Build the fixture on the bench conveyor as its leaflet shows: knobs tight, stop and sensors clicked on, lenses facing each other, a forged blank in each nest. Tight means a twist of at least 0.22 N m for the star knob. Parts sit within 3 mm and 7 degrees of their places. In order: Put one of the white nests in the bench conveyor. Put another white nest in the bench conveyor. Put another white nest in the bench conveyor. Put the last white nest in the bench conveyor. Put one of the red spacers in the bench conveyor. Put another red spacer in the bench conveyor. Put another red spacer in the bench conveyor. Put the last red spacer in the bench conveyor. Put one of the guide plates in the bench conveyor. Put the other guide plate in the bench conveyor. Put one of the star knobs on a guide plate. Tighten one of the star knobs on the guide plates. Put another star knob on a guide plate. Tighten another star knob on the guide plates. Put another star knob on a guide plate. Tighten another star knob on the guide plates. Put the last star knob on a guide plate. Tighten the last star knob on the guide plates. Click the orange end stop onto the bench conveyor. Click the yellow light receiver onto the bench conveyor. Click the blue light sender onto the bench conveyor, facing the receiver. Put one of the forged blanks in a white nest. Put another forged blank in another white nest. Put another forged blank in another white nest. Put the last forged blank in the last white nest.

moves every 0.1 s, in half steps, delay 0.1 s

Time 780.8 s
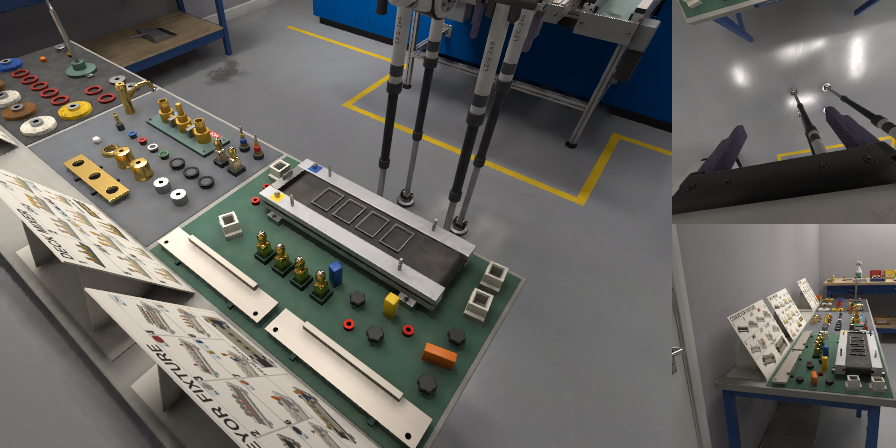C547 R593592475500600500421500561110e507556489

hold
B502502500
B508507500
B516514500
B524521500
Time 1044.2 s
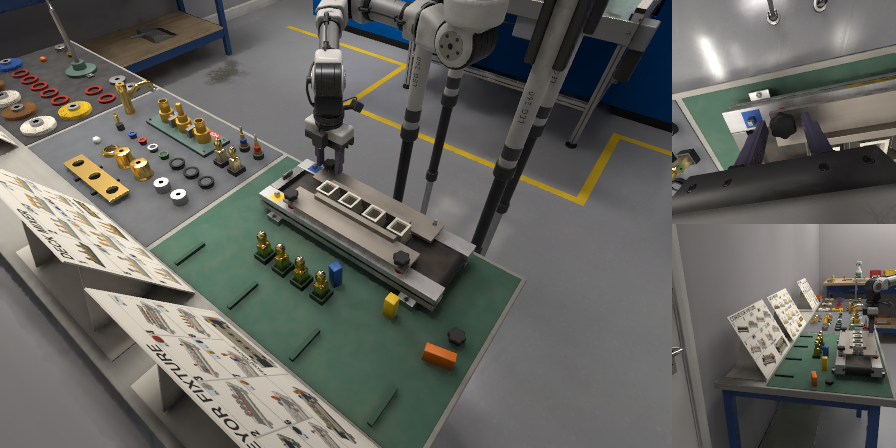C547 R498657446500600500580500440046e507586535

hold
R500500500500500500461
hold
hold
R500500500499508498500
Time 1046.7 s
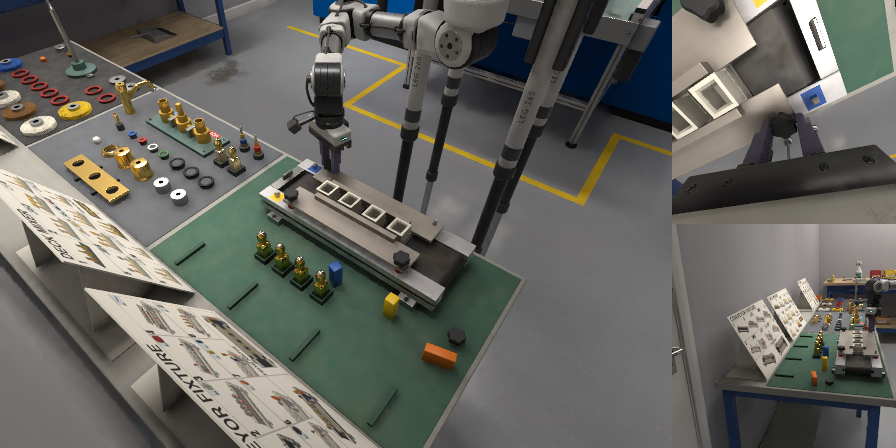C547 R499657446501600500450500587032e509601536

R496500495501610502500e501520494
R495500496501610502500e501516494
R495500496501610502500e501520494
R495500496501610502500e500524493
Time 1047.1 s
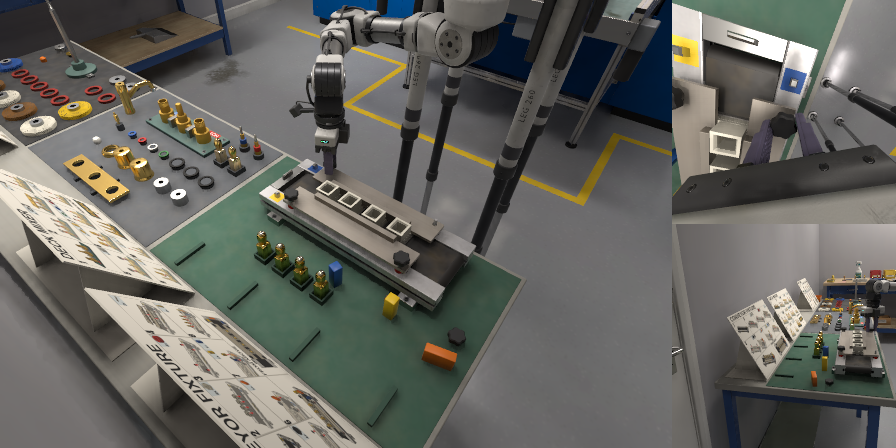C547 R499657446501600500528500596032e510606536

R496500498501610502500e500524493
R497500500501602502500e501524494
R497500500500566500500e501514494
Re500504497
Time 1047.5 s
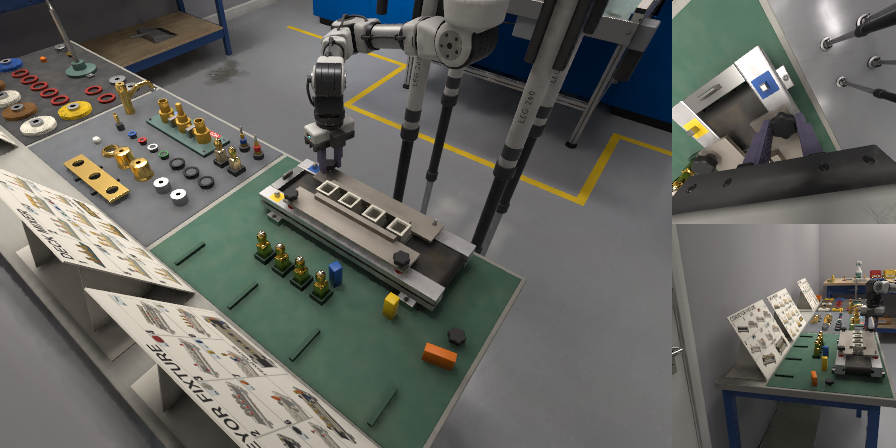C547 R498657446500600499590500543032e511612535

hold
hold
R498500501500500500514
hold
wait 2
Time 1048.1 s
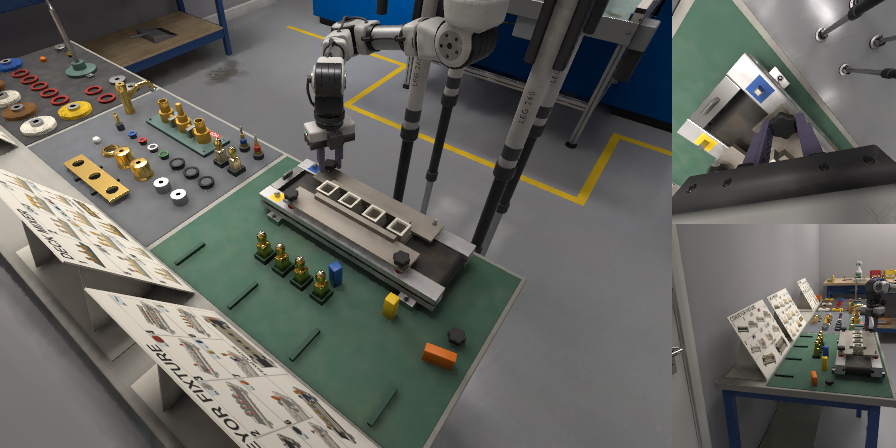C547 R498657446500600499592500538032e511612535

hold
hold
R500500500502492499500
R499500498500456500500
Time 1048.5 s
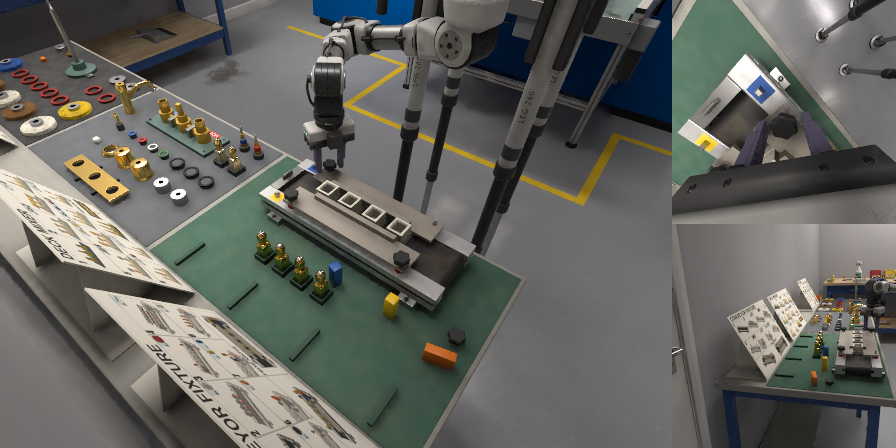C547 R498657446500600499592500539046e511612535

R499500498500416500500
R500500500500394500500e495472504
R501500502500390500500e496468505
R501500502500392500500e496472505
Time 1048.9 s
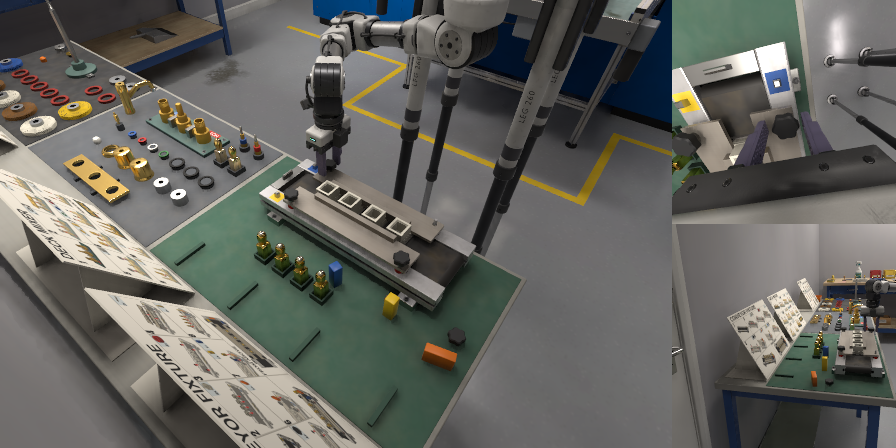C547 R498657446500600500553500585046e510609535

R500500500500392500500e495476504
R500500500500390500500
R500498500500390500500
R500500500500392500500
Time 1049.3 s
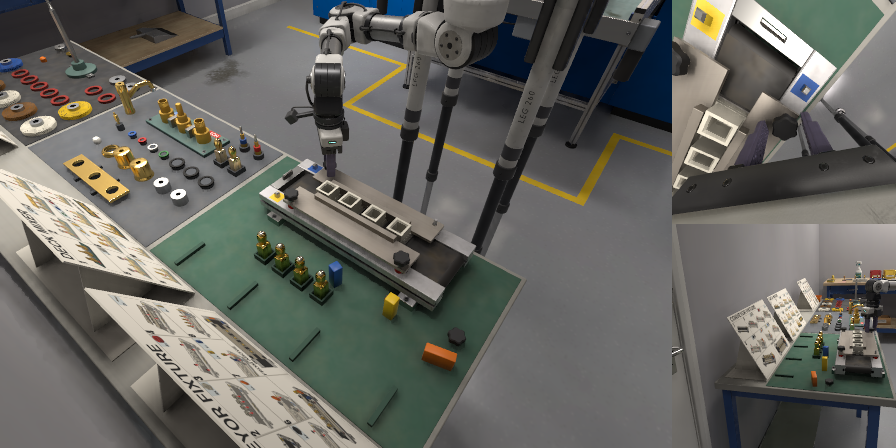C547 R498657446500600500475500597046e509603536

R500500500500392500500e496476501
R500500500500392500500e496474501
R499498498500392500500e496478498
R500498500500390500500e498482501
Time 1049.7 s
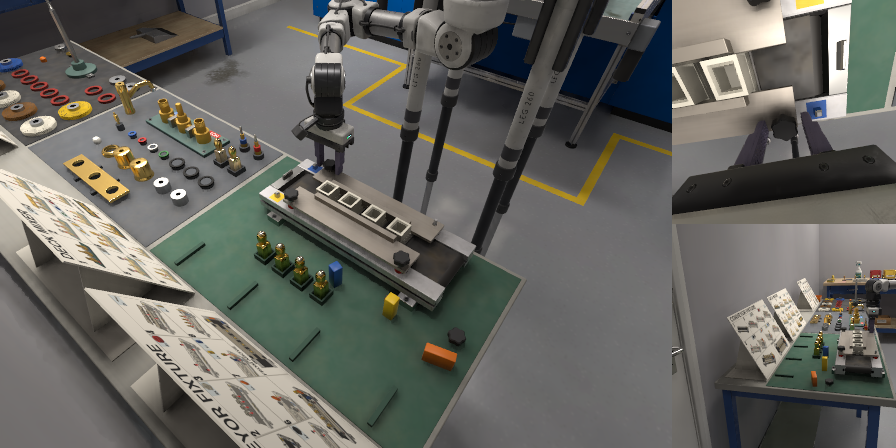C547 R498657446500600500413500550046e508599536

R500500500500390500500e497482500
R500502500500392500500e497482500
R500500500500392500500e498482501
R500500500500392500500e498484497
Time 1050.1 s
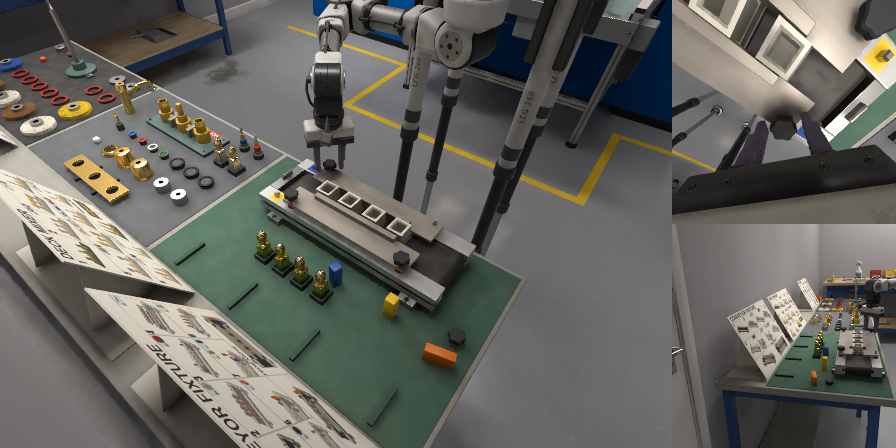C547 R498657446500600500404500472046e508595536

R500500500500390500500e498484497
R500500500500390500500
R500500500500392500500
R500500500500392500500
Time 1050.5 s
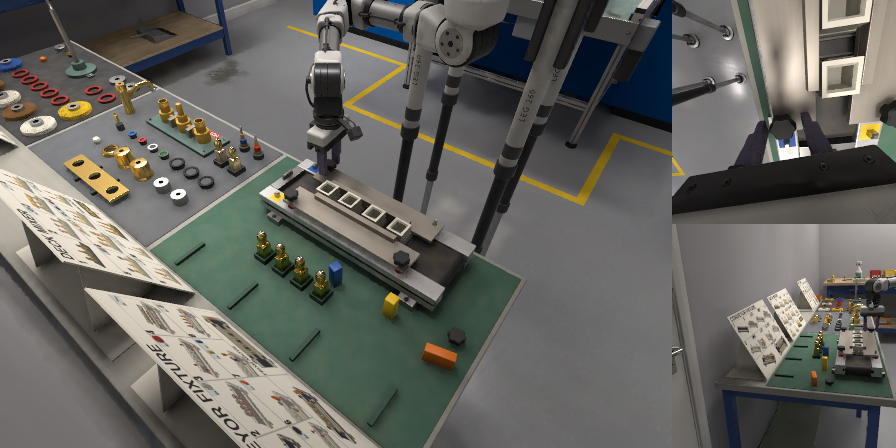C547 R498657446500600500454500411046e507591535

R500500500500392500500
R500500500500392500500e497484500
R500500500500390500500e498482501
R500500500500390500500
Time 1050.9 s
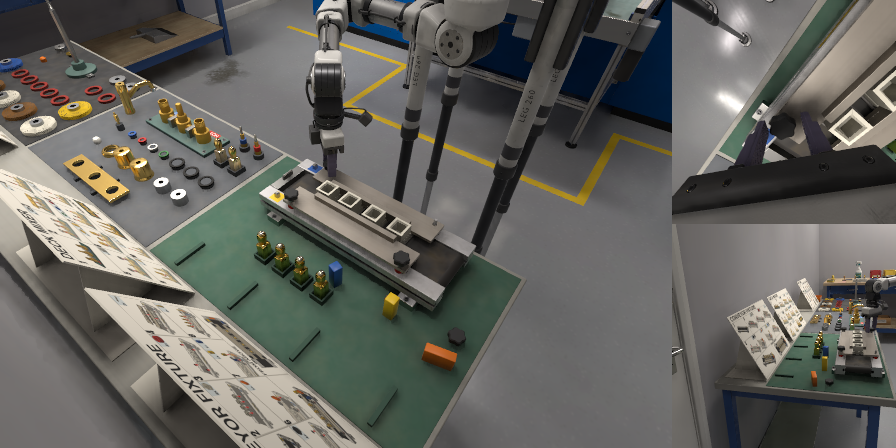C547 R498657446500600500532500405046e507589535

R500498500500398500500
R500500500499436498500
hold
hold
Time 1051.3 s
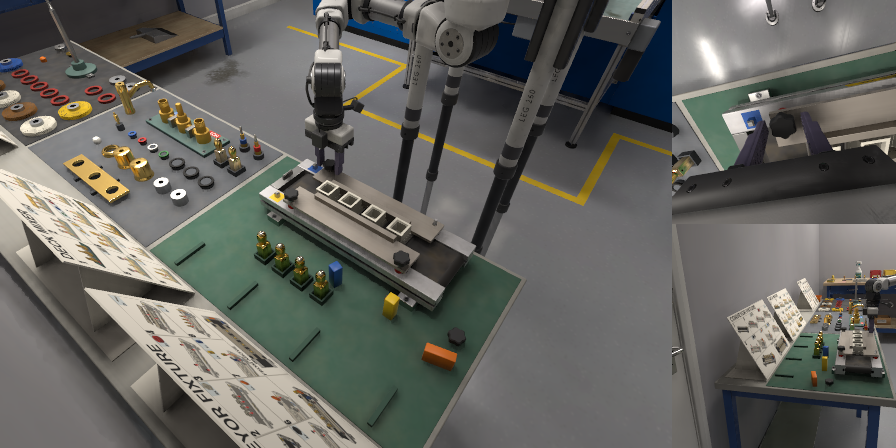C547 R498657446500600500579500439046e507587535

R500500500500500500460
R500500500500500500460
R500500500500500500460
hold
R500500500500500500461
hold
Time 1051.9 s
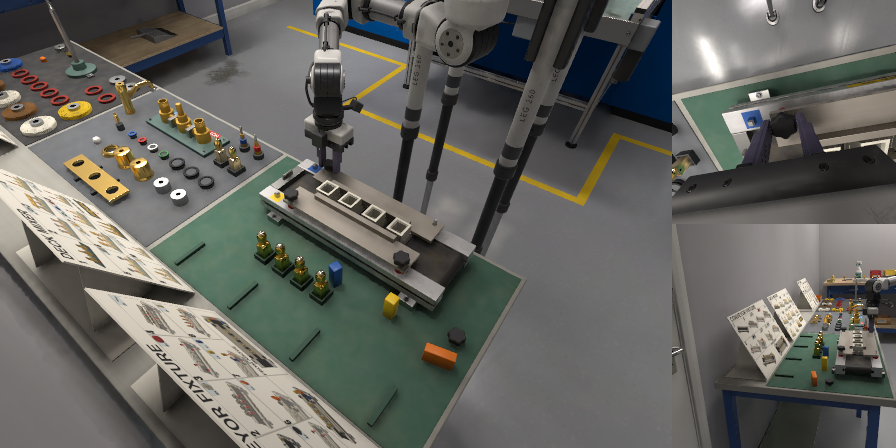C547 R498657446500600500580500439033e507587535

R500500500500508500500
R502500499500544500500
R502500499500582500500e501504502
R500500497500600500500e499504498
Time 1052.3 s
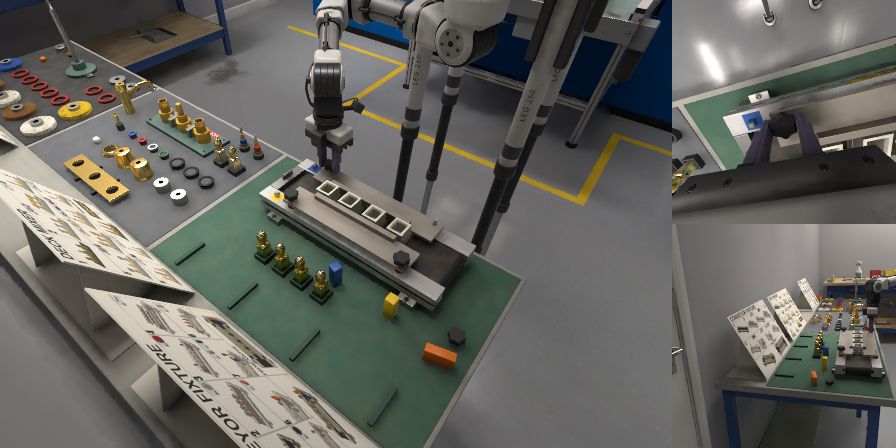C547 R498657446500600500571500429032e507587535

R500500497500604500500
R500498497500606500500
R502498499500606500500
R502498496500606500500e499510498
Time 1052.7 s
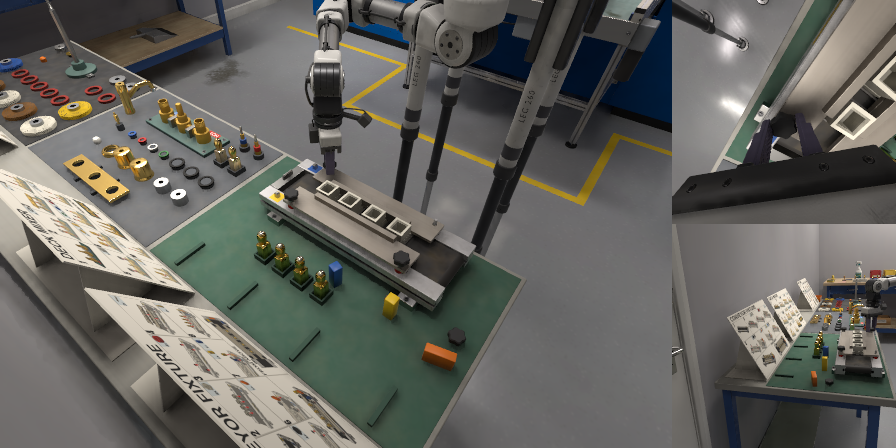C547 R498657446500600500503500400032e507590536

R502498496500606500500e499508498
R502498496500606500500e499510498
R502498496500606500500
R502498496500606500500
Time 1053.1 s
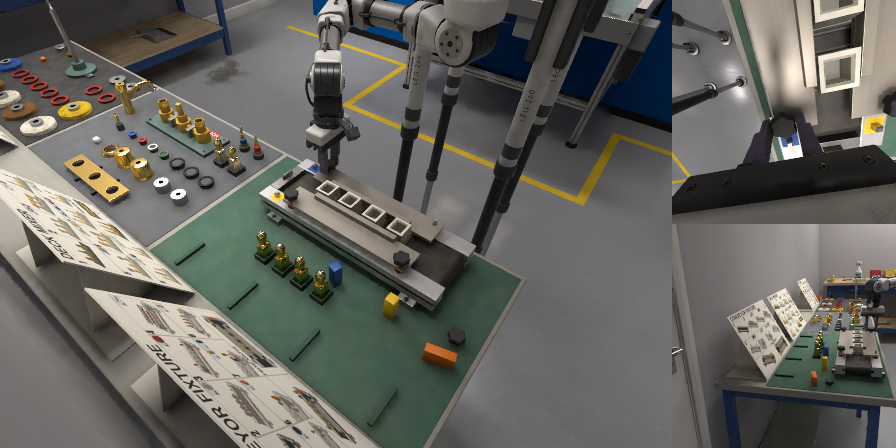C547 R498657446500600500432500426032e508592536

R501498494500606500500
R501498494500606500500e496512495
R501498494500606500500e498510497
R499498496500606500500e499514498
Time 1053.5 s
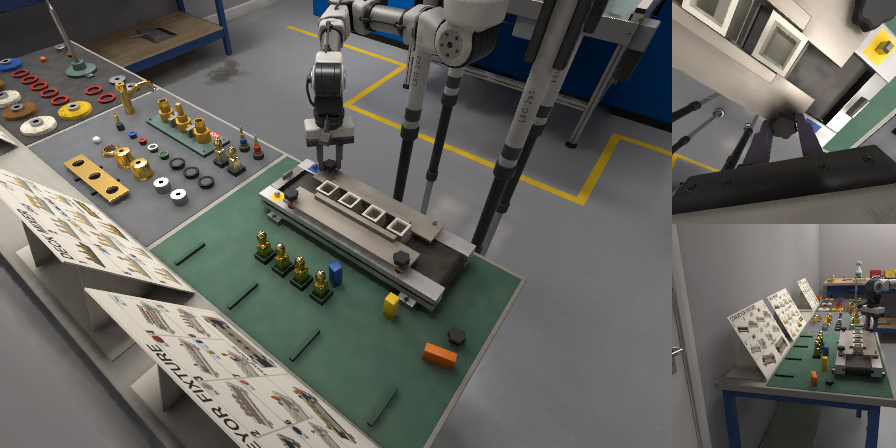C547 R498657446500600500400500495032e508596536

R498498494500606500500e499516498
R498498494498606501500e500520497
R498498494498606501500e500518497
R498498494498606501500e500520497
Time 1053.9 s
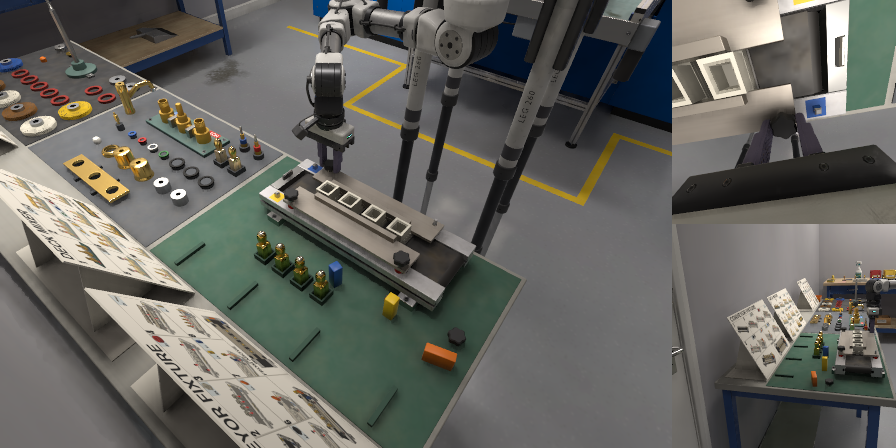C547 R499657446500600501425500567032e509599536

R496498495498606501500e503520498
R496498495498606501500e503520498
R495498496498598501500
R496498498500564503500
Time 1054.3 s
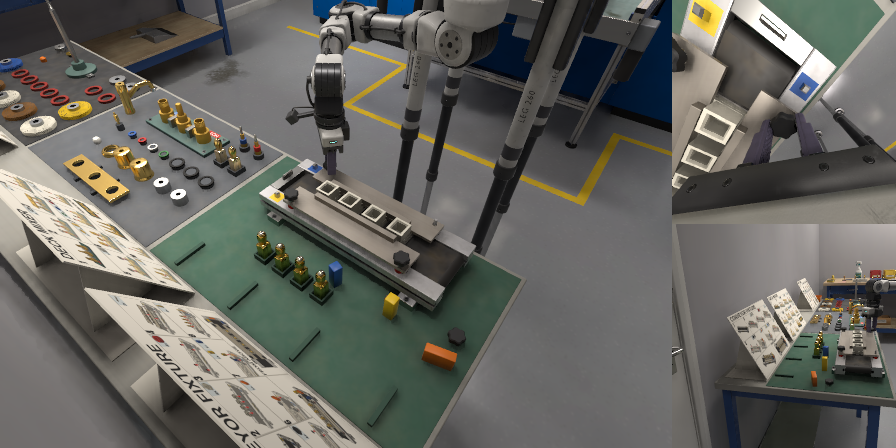C547 R499657446501600500493500600032e509603536

hold
hold
hold
R496496498500526500500
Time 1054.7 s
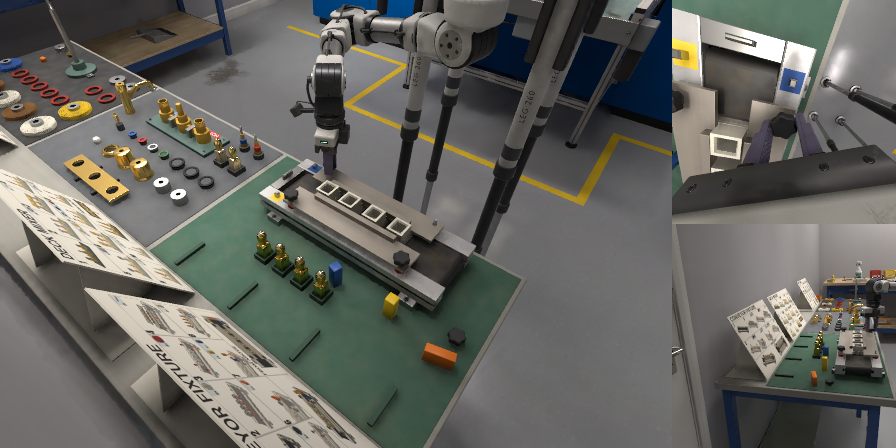C547 R498657446500600500520500598032e510605536

R496496498500544500500
R496496498500534500500
R496496498500516503500
hold
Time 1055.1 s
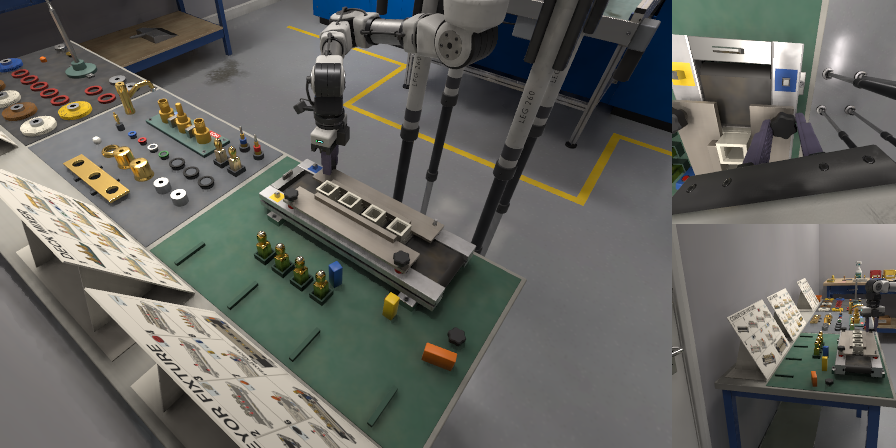C547 R498657446501600500539500592032e510607535

hold
R496496498500502500516
hold
hold
hold
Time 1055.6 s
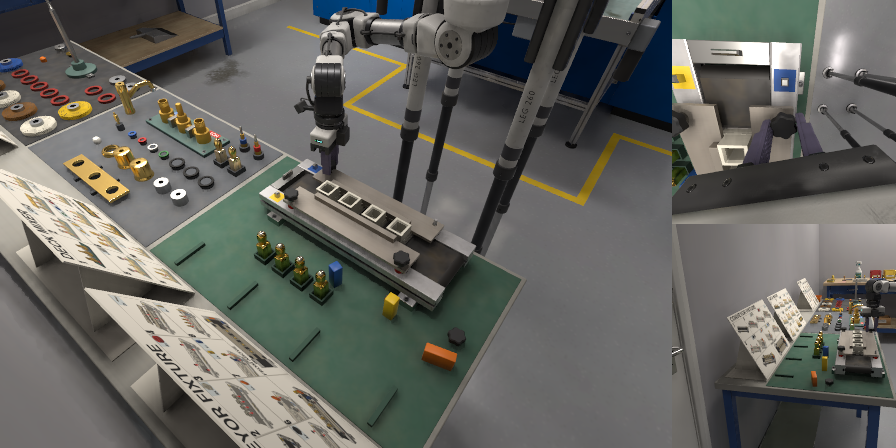C547 R498657446501600500540500592032e510607535

hold
hold
hold
hold
R500488500500492500500
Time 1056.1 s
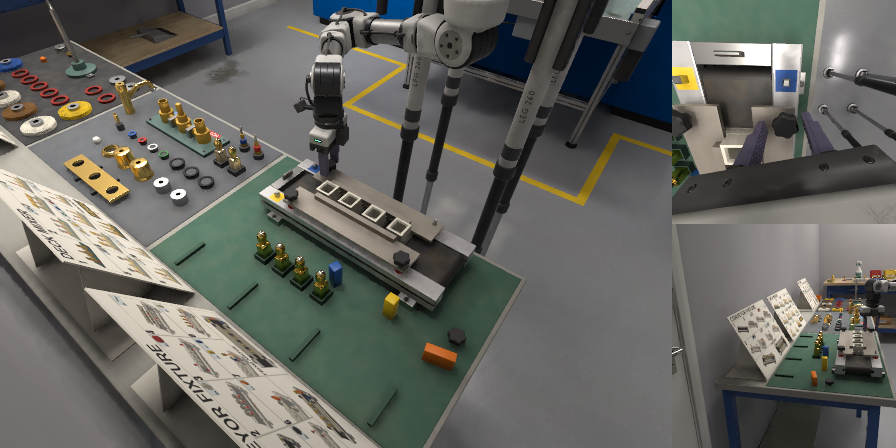C547 R498657446500600500541500591048e509607535

R502476499500484500500
R505466494500474500500
R507466487500466500500
R515476473500462500500e475478477
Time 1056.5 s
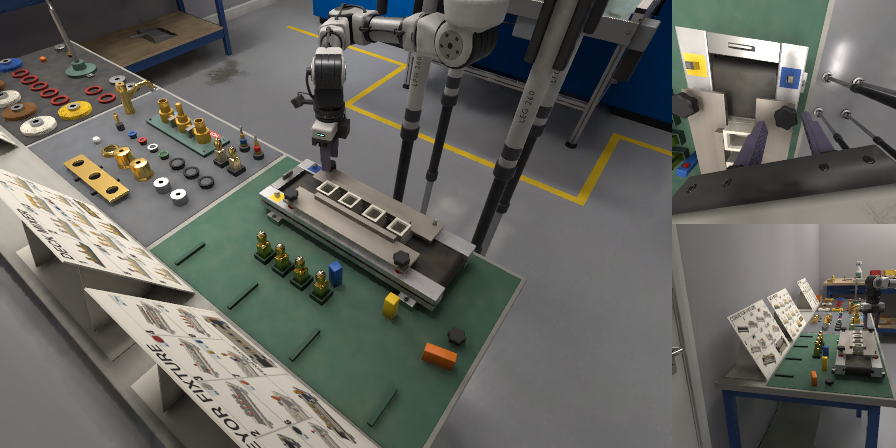C547 R499652445500600500527500596048e508604534

R524488462500462500500
R526496455500462500500
R526496455500462500500
R524496456500462500500
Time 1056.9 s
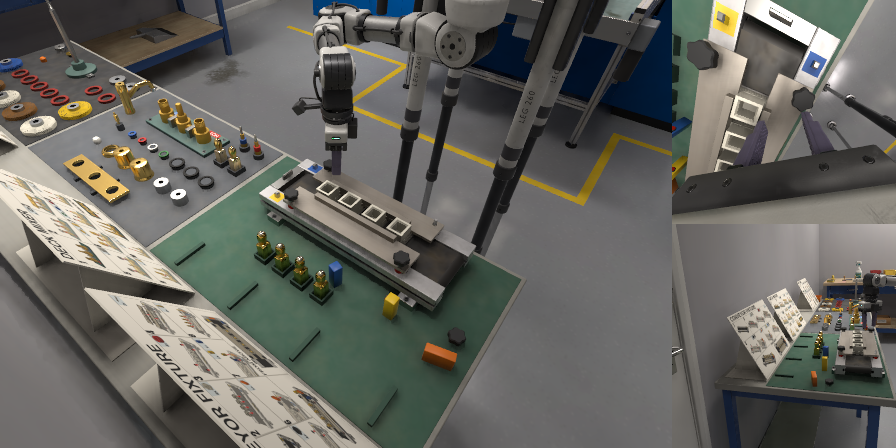C547 R503649437500600500499500600048e502601528

R524496456500462500500
R524496456500462500500
R526496458499462498500
R524496459499464498500
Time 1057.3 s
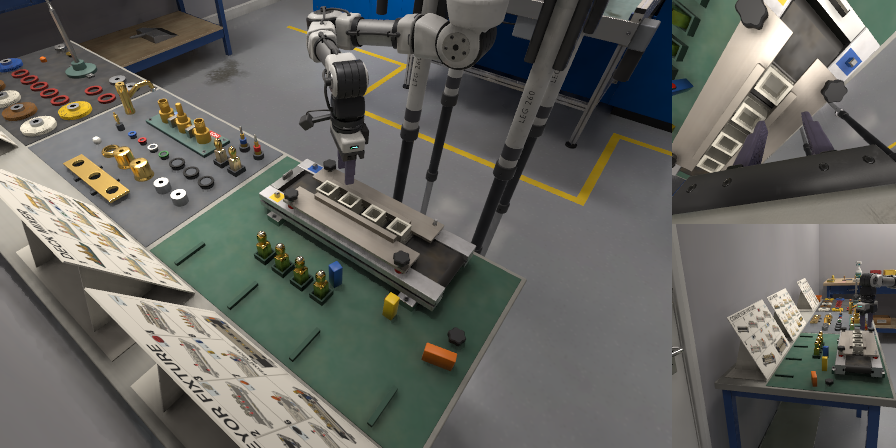C547 R509648427500600501471499596048e495601517

R523494457500464500500e474488447
R523494457500462500500e476486445
R526496458500462500500
R524498456500462500500
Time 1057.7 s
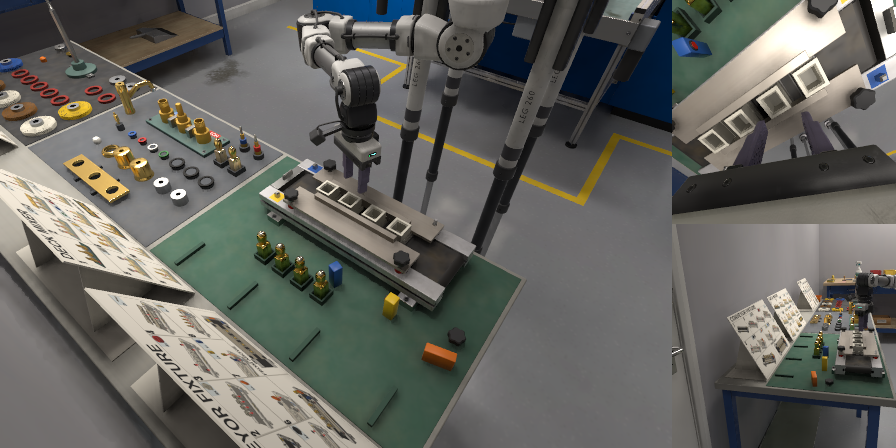C547 R514647418500600501446500584048e490599506

R523498455500462500500
R526498452497462500500
R529500453497462500500
R531502451500462500500
